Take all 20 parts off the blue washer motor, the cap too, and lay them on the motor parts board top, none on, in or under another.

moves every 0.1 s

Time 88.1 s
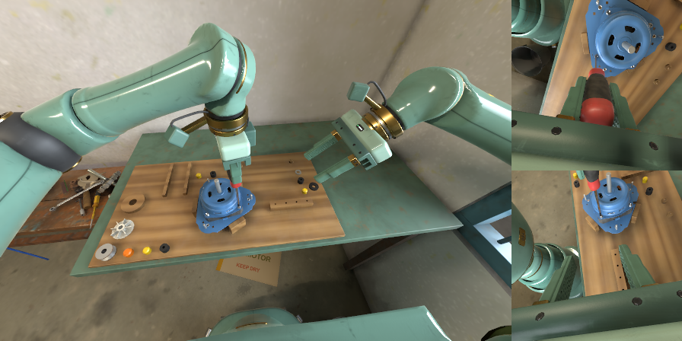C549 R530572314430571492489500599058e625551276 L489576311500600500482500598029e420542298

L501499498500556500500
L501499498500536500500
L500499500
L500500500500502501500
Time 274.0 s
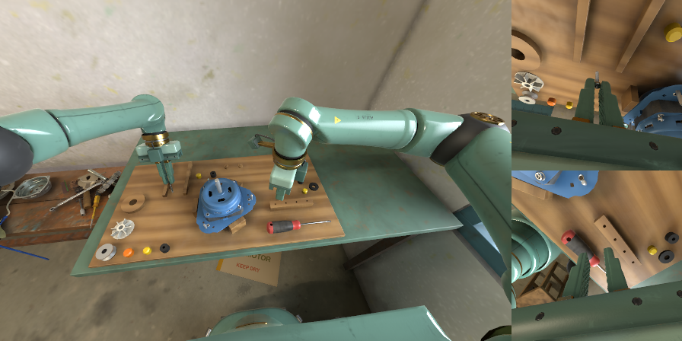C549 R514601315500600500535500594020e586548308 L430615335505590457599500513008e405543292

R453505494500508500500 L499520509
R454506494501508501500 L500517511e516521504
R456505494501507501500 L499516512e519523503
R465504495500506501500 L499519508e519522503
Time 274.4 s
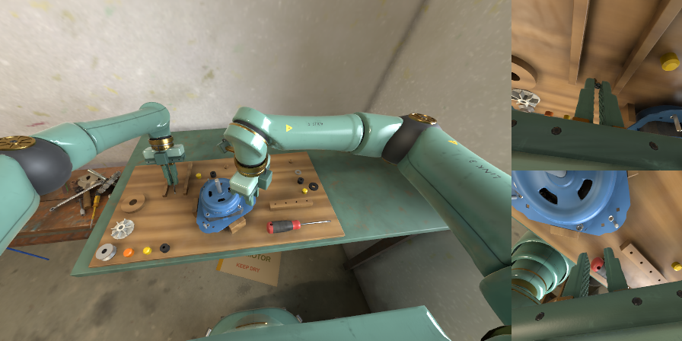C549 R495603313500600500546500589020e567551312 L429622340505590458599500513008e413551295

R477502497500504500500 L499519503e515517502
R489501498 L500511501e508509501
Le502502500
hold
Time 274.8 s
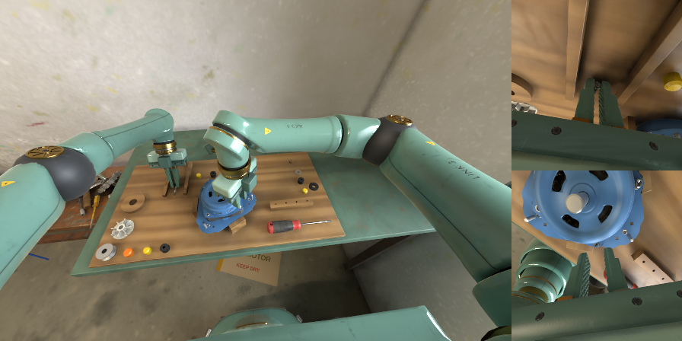C549 R489604312501600500549500587020e561552312 L429627341505590457599500513008e417555295

R500499500
R500499500
hold
L501499500
L501499501
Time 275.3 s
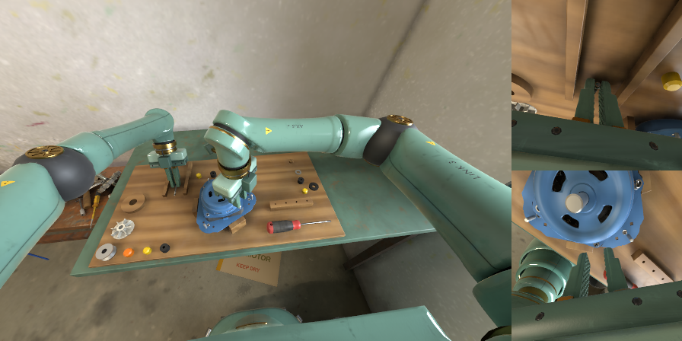C549 R489604312500600500549500587020e561552312 L429627341505590458599500513008e417555296

hold
hold
hold
R500506499 L500499499500500500514
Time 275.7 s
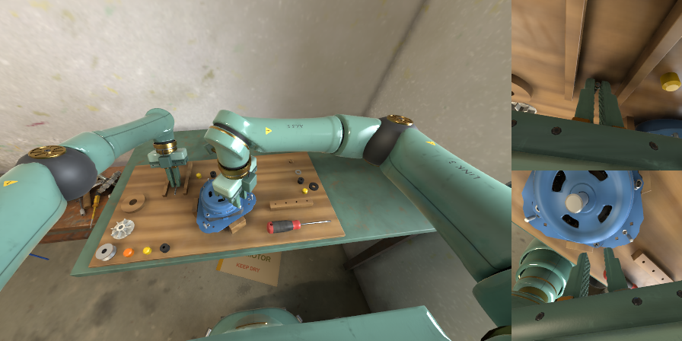C549 R489604312500600500549500587020e561552312 L429627341505590458599500513008e418556296

R501512499 L500497499500500500513
R501515500 L500489499
R501515500 L500478499
R500513499 L498469495502497501500
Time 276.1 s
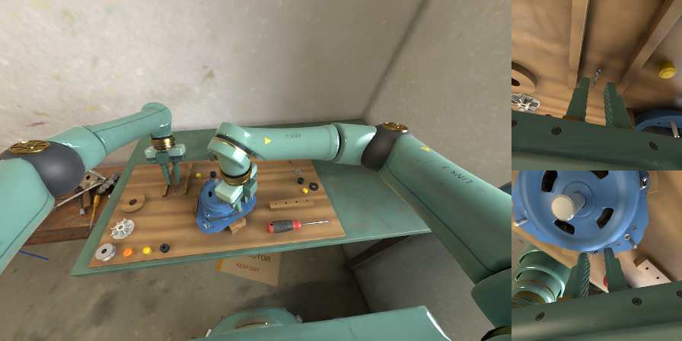C549 R489610312500600500549500587020e561556312 L429621341505591458599501513021e415552295

R500509499 L495466490503493502500
R499505499 L491466483505488503500
R500501499500501501480e501506498 L489467479506485504500
L488468477506484504500
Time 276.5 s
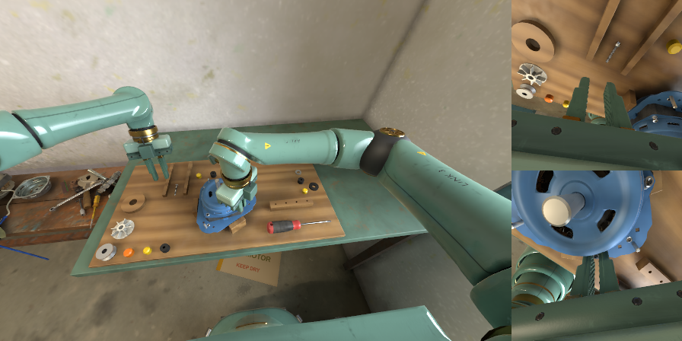C549 R489613312500600500549500587008e562558311 L426609335506594466596504528021e397541288

R501499499500500500500 L489470477505484503500
R500500499 L491477482504487503500
L494484487503491502500
L498491493501495501500
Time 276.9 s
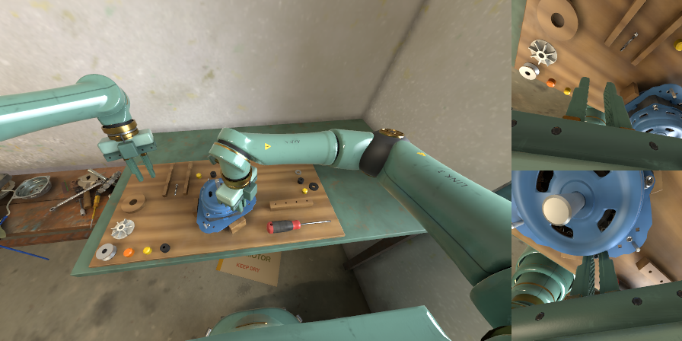C549 R489613312500600500549500587008e561559311 L422598328508596475588505546021e385533278

hold
hold
hold
R500499499500499500500
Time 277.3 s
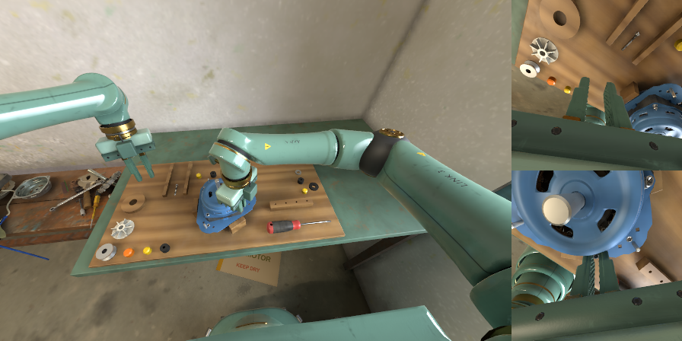C549 R489613312500600500549500587008e561559311 L422598327508596474588506547021e385532278

R500499500500493500500
R501500500500486500500
R501500500500483500500
R500499500500483500500
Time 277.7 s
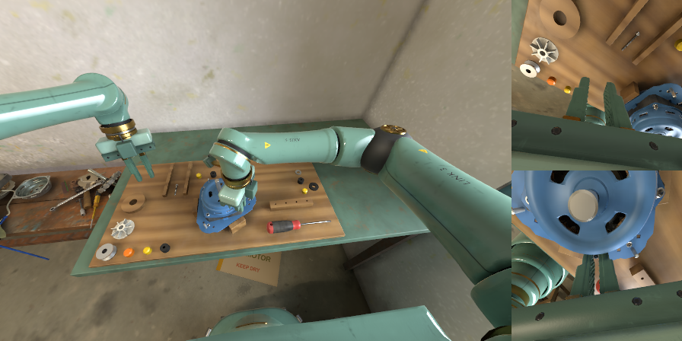C549 R489613312500600500534500594008e562557311 L422598327508596474588506547021e385532278

R500497500500490500500
R500495499
hold
R500498500
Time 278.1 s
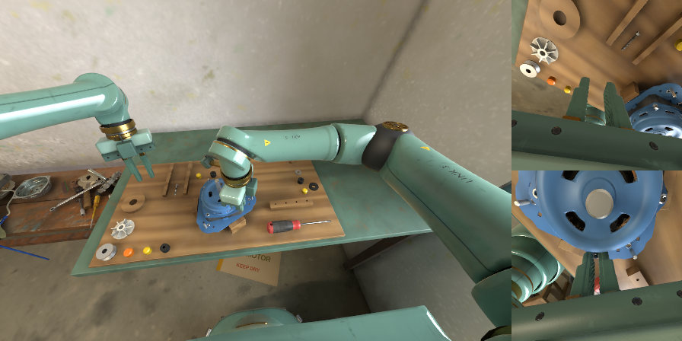C549 R489612312500600500525500597008e561555312 L422598327508596474588506547021e385532278

hold
R500499500500499500500
hold
hold
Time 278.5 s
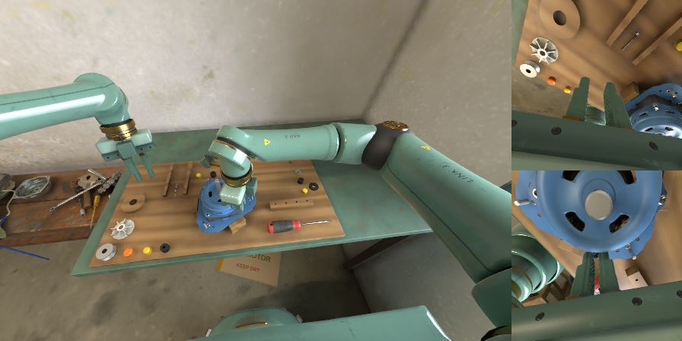C549 R489611312500600500525500597008e561555312 L422598327508596474588506547021e385532278

R500489499
R501478499
R502470500
R503468501500501500500
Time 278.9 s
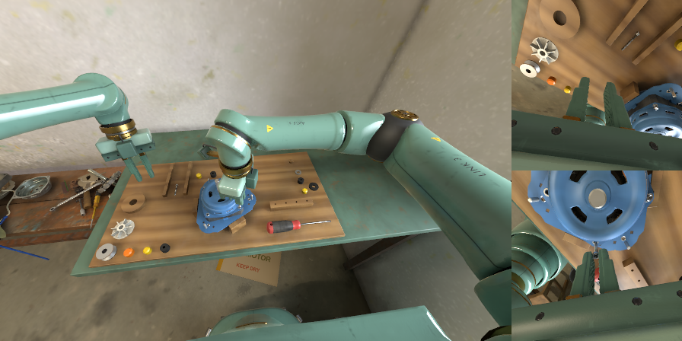C549 R489604312500600500525500597008e562550313 L422598327508596474588506547021e385532278

R509474504498506498500
R516485508496513496500
R525496514494518495500
R531503517493521494500e518504498
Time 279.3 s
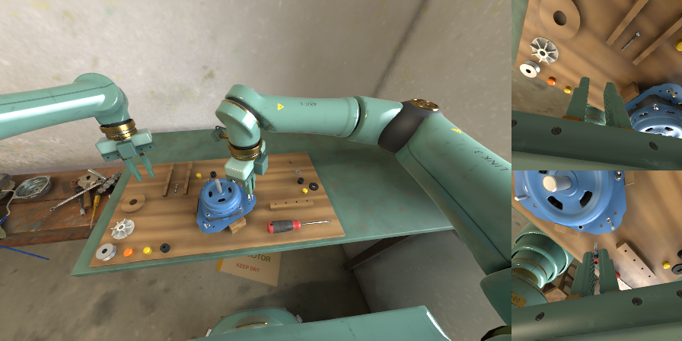C549 R496596316504600495541503591008e566545313 L422598327508596474588506547021e385532278

R530507517493523493500e516507498
R527510515493523492500
R527512515493523492500
R528513516493523493500
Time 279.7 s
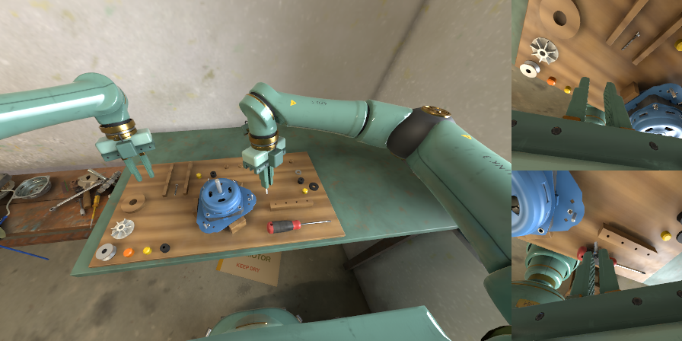C549 R510601324510597479573507568008e572548312 L422598327508596474588506547021e385532278

R529513516494523493500
R529513517494523493500
R528514517493523493500
R527514516493522493500 L501500500
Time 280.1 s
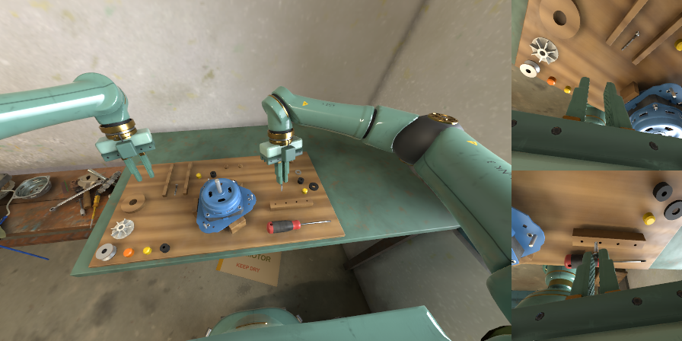C549 R522607331511593466592504539008e577550311 L422598327508596474588506547021e385532278

R523513513494520494500 L509501500502496501500
R518513510496517495500 L519502500504492502500
R511520506498510497500 L531503501506487504500
R505526504 L541505502507483505500
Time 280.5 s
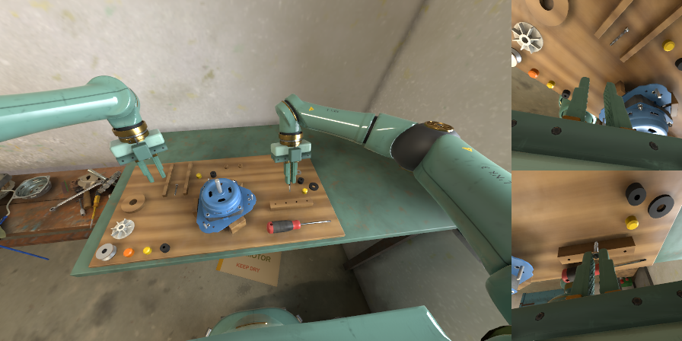C549 R529615335508590458598500519008e578554310 L432599328507598481580506560021e386532279

R501524506 L546506502508481505500
R499518510 L547506502508480505500
R497515511 L546505502508480504500
R497516510 L543505502508482504500
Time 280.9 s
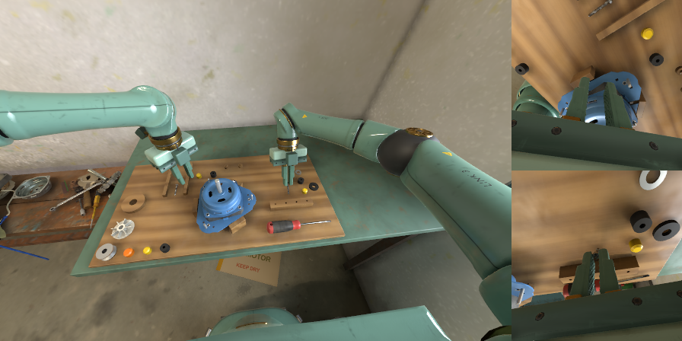C549 R528622340508591459598500520008e573557310 L451602329503600494559503581021e395529286

R498518506 L534504501507486504500
R500517503 L524502500505491502500
R500509502 L511500500502495501500
R499503500 L503500500501498500500
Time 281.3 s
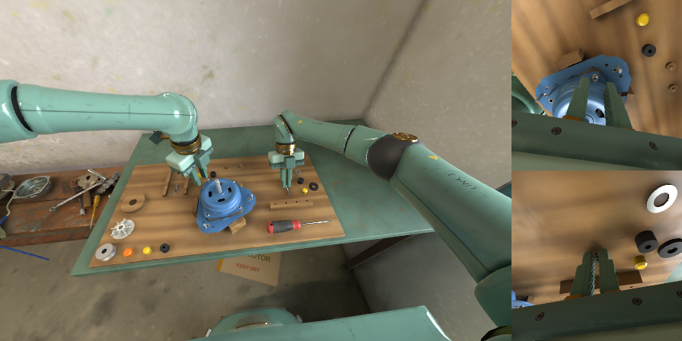C549 R528628341509591459598500520008e569560310 L460603329500600500549501587021e402526290

hold
hold
R500500500500500500514 L500505499
R500498500500500500513 L500512499
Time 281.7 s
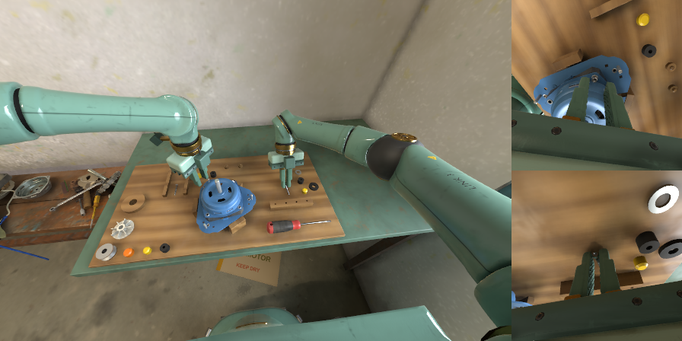C549 R528628341509591459598500520021e569560310 L460605329500600500549500587021e402527290

R500489499 L500517499
R500478499 L501517499
R500468498500496501500 L501513499
R499464497500492502500e507482503 L500510499
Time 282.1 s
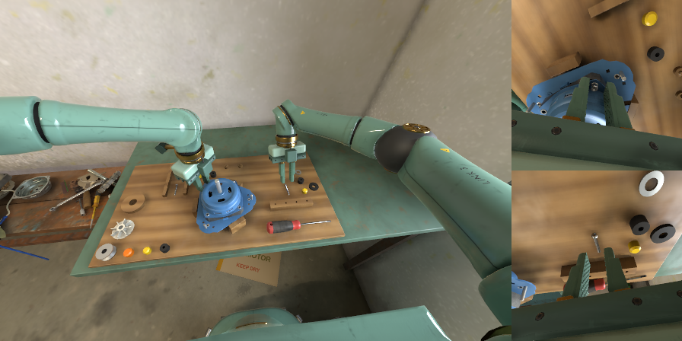C549 R528618341509591459597501524021e571556311 L460611329500600500549500587021e403531291

R497464496500487503500
R496467496500484504503 L500501500500500500479
R497468496500483504500
R497471495501483504497
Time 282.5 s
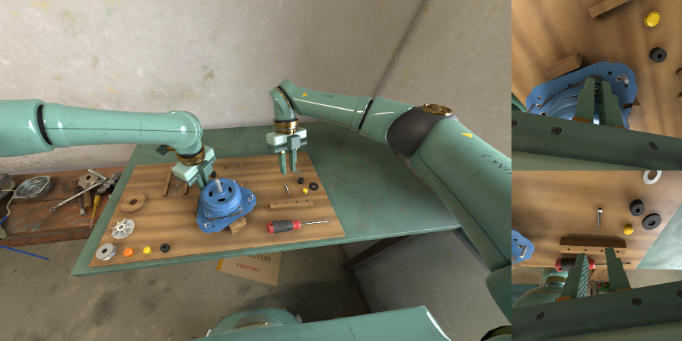C549 R526604339513592463589505545024e573547312 L460612329500600500549500587008e403532291

R497477496501486503500
R498484497500491502500
R499491499499496501500
hold
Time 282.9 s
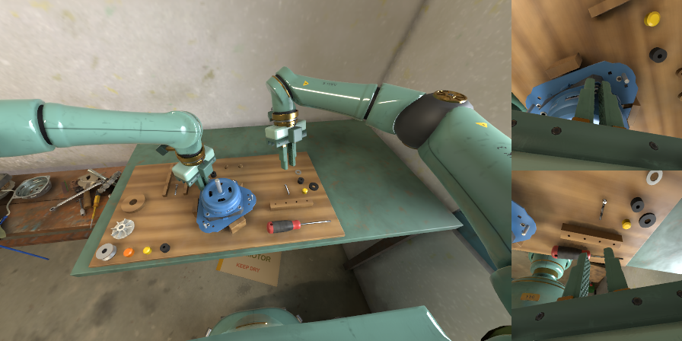C549 R525598339515592464583508555020e573541312 L460612329500600499549500587008e403532291

hold
hold
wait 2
L500499500500496500500
L500499500500489500500
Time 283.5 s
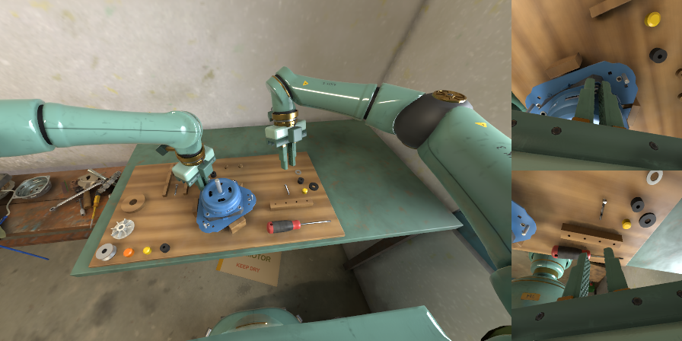C549 R525598339515592464583508555020e573541312 L460612329500600499547501588008e403532291

L500499500501485500500
L500499500501483500500
L500498500500486500500
L501496500
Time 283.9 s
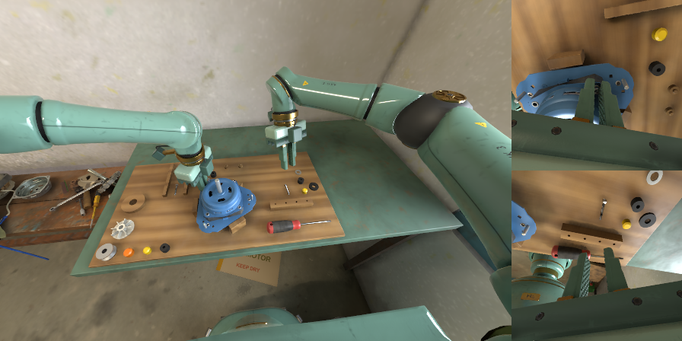C549 R525598339515592464583508555020e573541312 L460612328500600499527501596008e403530291

L501495500
hold
hold
hold
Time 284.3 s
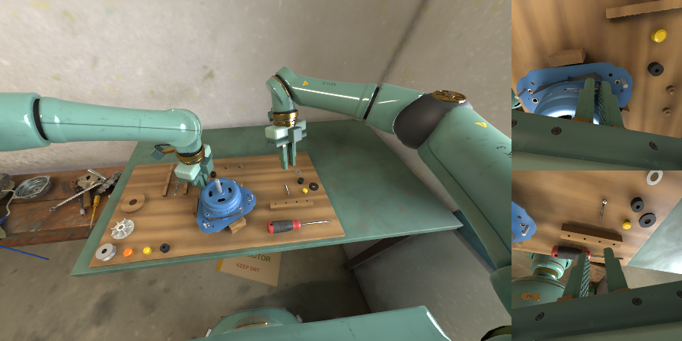C549 R525598339515592464583508555020e573541312 L460611328500600499525501597008e404529291

L500489500
L500478500
L499469499
L496467500
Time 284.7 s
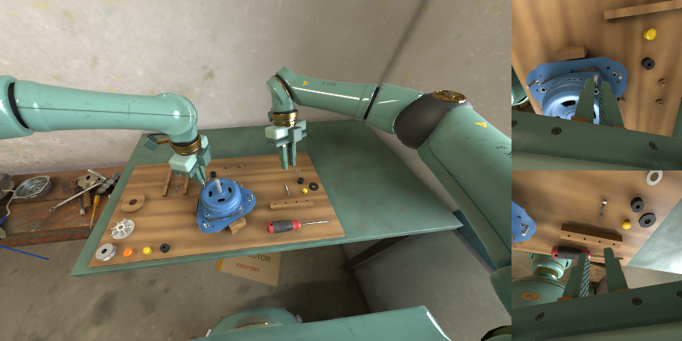C549 R525598339515592464583508555020e573541312 L460603329500600500525500597008e403525290

L487474503501501502500
L476485507502503505500
L463498511503504508500
L453506514504505510500
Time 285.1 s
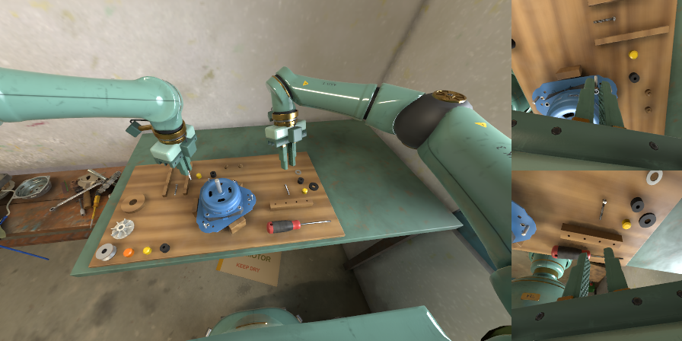C549 R525598339515592464583508555020e573541312 L447597333492600503530499595008e399520287

L448512515504506510500
R499500499500498500500 L447514515504506510500
R495500499501493502500 L448515515504506511500
R490500499501486504500 L449515515505506511500
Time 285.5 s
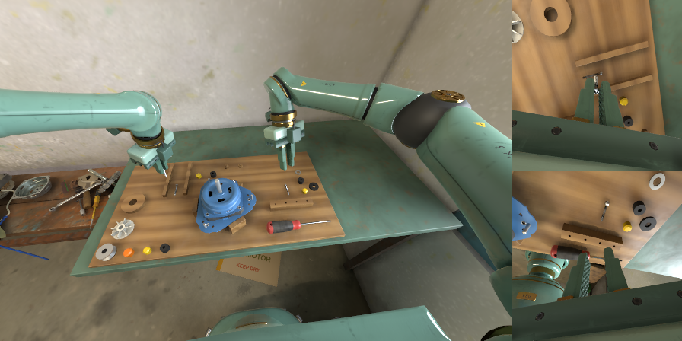C549 R524599339516593466579509561020e572541312 L425603340478597510538499592008e392525283

R484501498501477506500 L449515516505506511500
R479503498501470507500 L449515515504506510500
R476503498501467508500 L454515514504506510500
R476503498502467508500 L462516511504505509500
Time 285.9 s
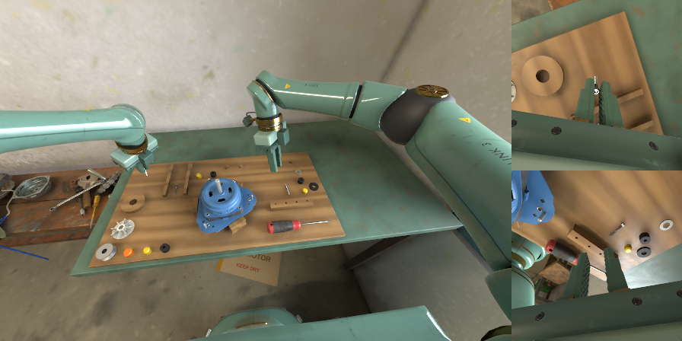C549 R515600338519595475543514589020e566540313 L405610346466592518546500589008e387531280

R476503498502467508500e487501500 L477521507503503505500
R476503498502467508500 L491525503
R475503497501466509500 L502524499
R475503497501467509500 L508519496
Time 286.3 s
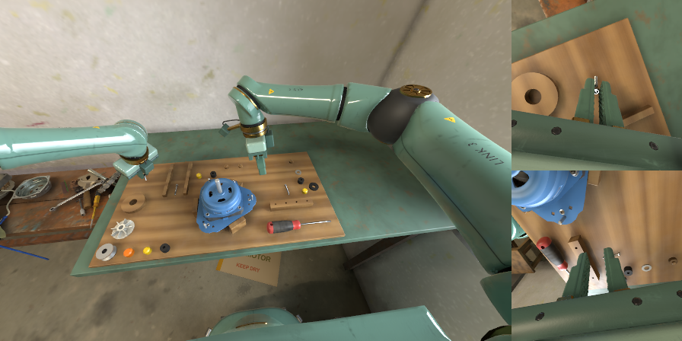C549 R504601337518598486493515599020e560540313 L402620347463591520548500588008e387537280

R475502497502467508500 L511516494
R475502498502467508500 L509516493
R473503499501466509500 L506518495
R473504498501466509500 L503518497
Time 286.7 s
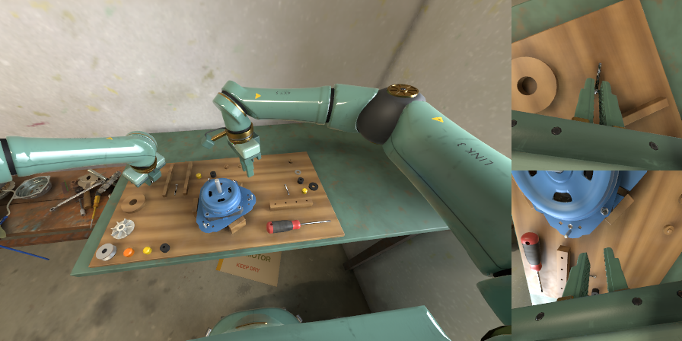C549 R494603337511599495450510586020e555540314 L405625345463591521548499588009e388540282

R474503497501467508500 L503510499500500500500
R476502497502469508500e492506499
R480501497501475507500
R486501498501482505500
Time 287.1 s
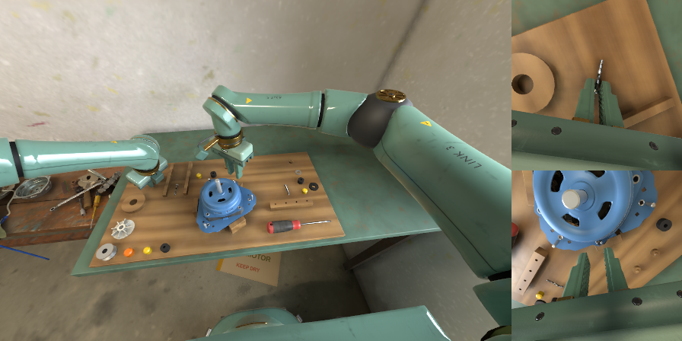C549 R483604336501600499415501553020e552541313 L406628345463591521548500588008e389541282

R493500499501491502500
hold
hold
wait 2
R501505500 L500500499500500500514
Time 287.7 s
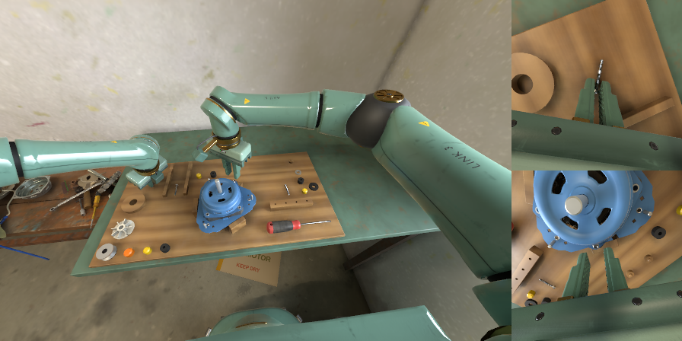C549 R482604336500600500413500549020e551541313 L406628345463591521548500588008e389541282

R502512501500501501500 L500498499500500500513
R502516501 L500489499
R502516500500501500500 L501478499500501500540
R501512499 L505470495500504500540e494479494
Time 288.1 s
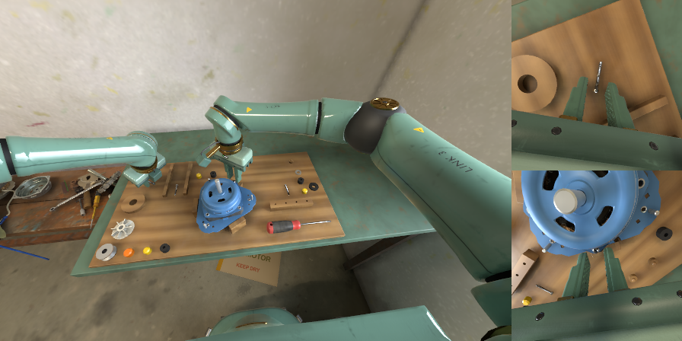C549 R483609336500600500414500550020e551545313 L406625345463591521548499588025e388539281

R500509499 L509465490499507500540e492478492
L515465485498512500540e490480489
R500501499500500500480 L520468481498516501529e490480487
L522468479498518501500e491482487
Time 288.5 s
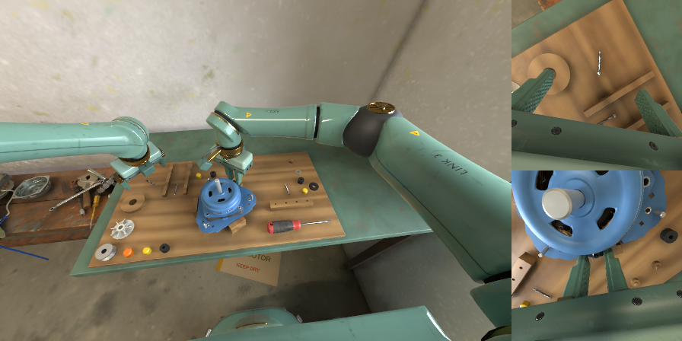C549 R483612336500600500414500551019e551546312 L411609339467591525562501578110e384529276

L522469479497518500500e491485487
L517476483497514500500e494487490
L512484488498510500500
L507492493
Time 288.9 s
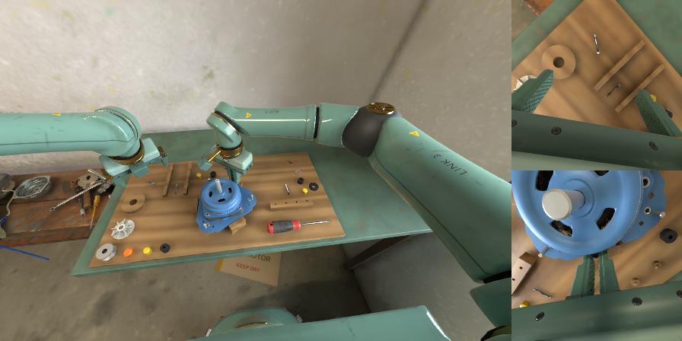C549 R483613336500600500414500551008e551547313 L419599332472592529578503563110e381524272

hold
L500499500
hold
R500499499500499500500
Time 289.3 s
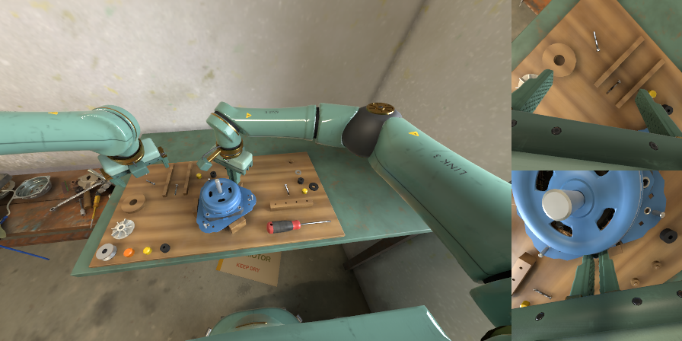C549 R483613336500600500414500551008e551547313 L419598331473592529578503562110e381524272

R500499500500493500500
R500499500500486500500
R500500500500483500500
R500499499500483500500
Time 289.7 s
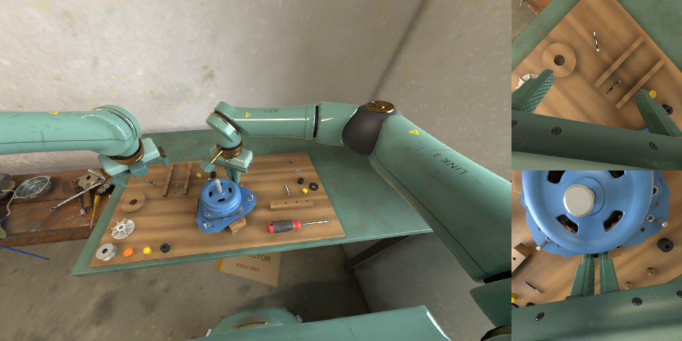C549 R483613336500600500406500535008e551546313 L419598331473592529578503562110e381524272

R500497499500490500500
R500495499500496500500
hold
hold
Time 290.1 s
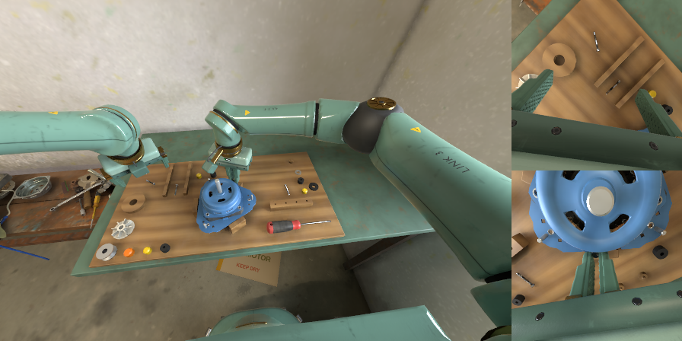C549 R483612336500600500403500526008e550544313 L419598331473592529578503562110e381524272

hold
R501489500
R501477500
R501468499
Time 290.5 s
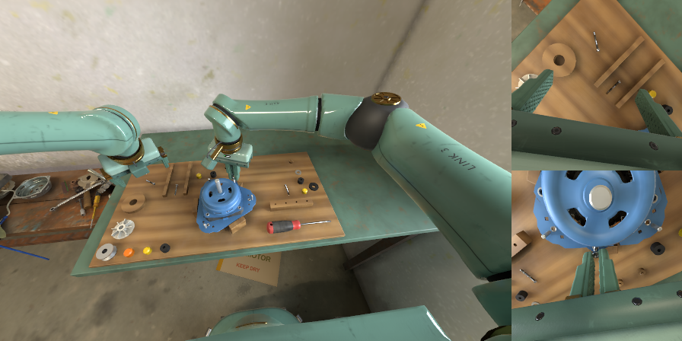C549 R483607336500600500403500526008e551541313 L419598331473592529578503562110e381524272

R504467499
R514475501504497499500e517486501
R526487502509494499500
R539501504514491499500
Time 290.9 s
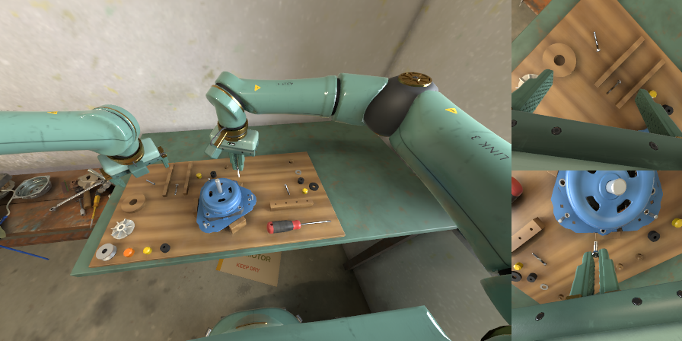C549 R489596337500600507402499522008e558535313 L419598331473592529578503562110e381524271

R547512505516490498500
R549521505516490497500
R547525505516490498500 L501500499500501500500
R542525504515490498500 L505500498499507501500
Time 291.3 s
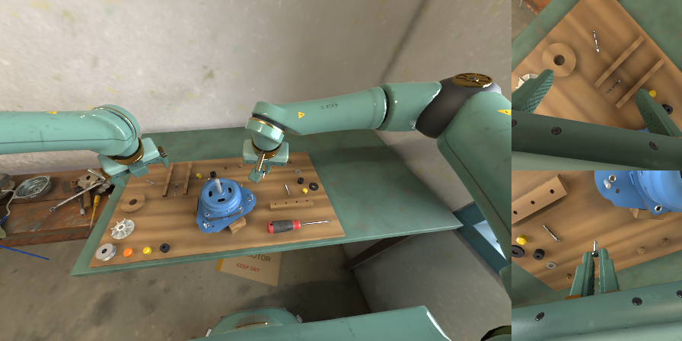C549 R509604339500595530400498506008e579536311 L419598331473592529579503562110e381524271

R536524503513491498500 L511499497498514501500
R523526502508495499500 L518499496497522500500
R512529500 L523501494497529500500
R504525496 L525502493496532500500
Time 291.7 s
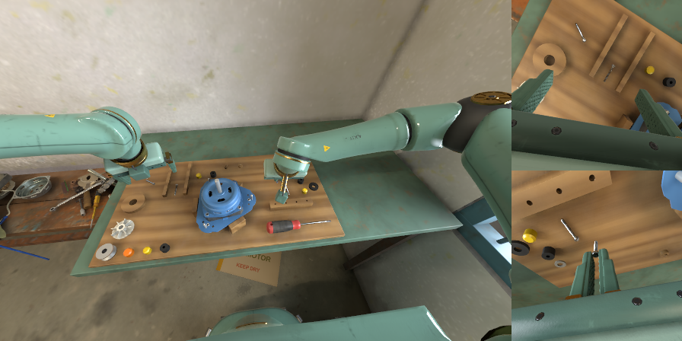C549 R519616340499591542400500497008e588541308 L426598330482593533594506535110e379525271

R501519491 L526501492496533501500
R500516488e499514499 L527500492496534501500
R501518488 L526501492496534500500
R501520493 L526501492495533500500
